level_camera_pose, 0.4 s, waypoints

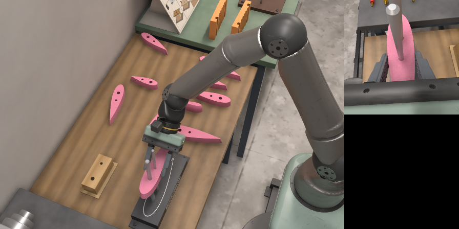R -64 1047 557, -28 71 -65, -92 0 39, 44. Base. Camera 1985, -1 81 58, 100 2 0
R484762389472571435408500539044 B500500500

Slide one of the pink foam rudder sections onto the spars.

R484780389472571435408500539034
